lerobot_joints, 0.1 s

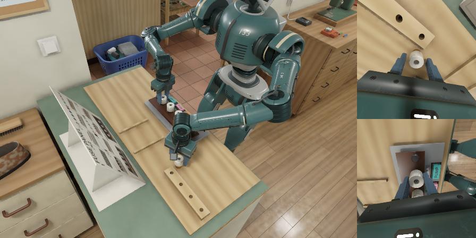R joints 62 31 -71 108 -112 101 152, 408 -96 75, 0 0 -100, -99 -17 0, 36. L joints 92 34 -112 76 -83 71 64, 545 219 57, 0 0 -100, 39 -92 0, 51. Torso joints 434. Base. Camera 911 639 873, -44 -53 -73, -80 59 5
{"right_j1.pos": 61.9, "right_j2.pos": 30.8, "right_j3.pos": -70.8, "right_j4.pos": 108.4, "right_j5.pos": -111.7, "right_j6.pos": 100.8, "right_j7.pos": 151.6, "right_grip.pos": 33, "left_j1.pos": 92.4, "left_j2.pos": 34.4, "left_j3.pos": -111.9, "left_j4.pos": 76.5, "left_j5.pos": -82.8, "left_j6.pos": 70.5, "left_j7.pos": 63.7, "left_grip.pos": 47, "t1.pos": 433.7, "forward.pos": 0.0, "left.pos": 0.0, "turn_left.pos": 0.0}

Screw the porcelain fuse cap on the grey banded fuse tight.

{"right_j1.pos": 60.5, "right_j2.pos": 30.4, "right_j3.pos": -69.4, "right_j4.pos": 108.3, "right_j5.pos": -112.8, "right_j6.pos": 101.8, "right_j7.pos": 164.6, "right_grip.pos": 27, "left_j1.pos": 92.4, "left_j2.pos": 34.4, "left_j3.pos": -111.9, "left_j4.pos": 76.5, "left_j5.pos": -82.8, "left_j6.pos": 70.5, "left_j7.pos": 63.7, "left_grip.pos": 47, "t1.pos": 433.7, "forward.pos": -0.1, "left.pos": 0.0, "turn_left.pos": 0.0}
